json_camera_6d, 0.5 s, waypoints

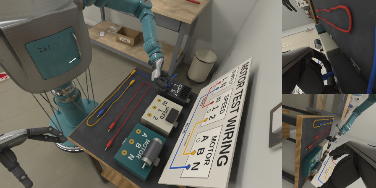R -244 168 401, 77 59 23, 35 -70 62, 96, tips 15 -12 123, 21 106 124, 4 106 125. L 132 -26 721, 71 70 10, 51 -60 62, 3, tips 18 -33 107, 22 -57 109, 6 -45 62. Base. Camera 579, 7 -63 -77
{"right": {"position": [-0.244, 0.168, 0.401], "rotation": [-0.528, 0.394, 0.752, 0.352, -0.704, 0.617], "gripper": 0.096, "thumb": [0.015, -0.012, 0.123], "index": [0.021, 0.106, 0.124], "middle": [0.004, 0.106, 0.125]}, "left": {"position": [0.132, -0.026, 0.721], "rotation": [-0.495, 0.384, 0.780, 0.505, -0.603, 0.617], "gripper": 0.003, "thumb": [0.018, -0.033, 0.107], "index": [0.022, -0.057, 0.109], "middle": [0.006, -0.045, 0.062]}, "base": [0.000, 0.000, 0.000]}

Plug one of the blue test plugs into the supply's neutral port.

{"right": {"position": [-0.244, 0.168, 0.401], "rotation": [-0.527, 0.387, 0.757, 0.358, -0.706, 0.611], "gripper": 0.096, "thumb": [0.015, -0.012, 0.123], "index": [0.021, 0.106, 0.124], "middle": [0.004, 0.106, 0.125]}, "left": {"position": [0.132, -0.025, 0.721], "rotation": [-0.502, 0.375, 0.779, 0.505, -0.605, 0.616], "gripper": 0.016, "thumb": [0.017, -0.026, 0.107], "index": [0.018, -0.069, 0.108], "middle": [0.006, -0.045, 0.069]}, "base": [0.001, 0.001, 0.000]}
